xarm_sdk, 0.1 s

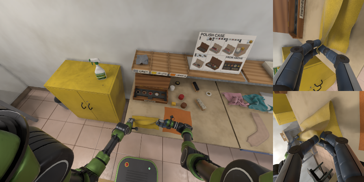R 477 -127 864, 19 74 -64, -24 -60 -76, 0, tips 0 -5 146, 12 5 148, -12 3 147. L 466 99 862, 81 -17 -57, -58 -9 -81, 0, tips 0 6 146, 12 -3 148, -12 -3 147. Base. Camera 105 10 1811, 59 9 -80, 14 -99 0
right.set_servo_cartesian([476.6, -127.5, 863.7, -130.1, 3.4, -17.6])
right.set_gripper_position(0)
right.move_thumb(0.0, -5.2, 146.3)
right.move_index(11.5, 4.6, 147.5)
right.move_middle(-11.5, 2.8, 147.4)
left.set_servo_cartesian([465.9, 99.4, 862.3, -125.1, -9.7, -95.2])
left.set_gripper_position(0)
left.move_thumb(0.0, 6.2, 146.1)
left.move_index(11.5, -2.8, 147.8)
left.move_middle(-11.5, -2.8, 147.2)
base.move(0.0, 0.0, 0.0)

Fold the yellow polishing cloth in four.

right.set_servo_cartesian([461.4, -130.2, 845.0, -130.2, 1.2, -17.6])
right.move_thumb(0.0, 5.9, 141.2)
right.move_index(11.5, -4.3, 143.6)
right.move_middle(-11.5, -5.7, 143.7)
left.set_servo_cartesian([448.3, 96.4, 842.2, -124.3, -10.0, -95.4])
left.move_thumb(0.0, -3.7, 140.9)
left.move_index(11.5, 6.9, 143.2)
left.move_middle(-11.5, 5.7, 143.0)
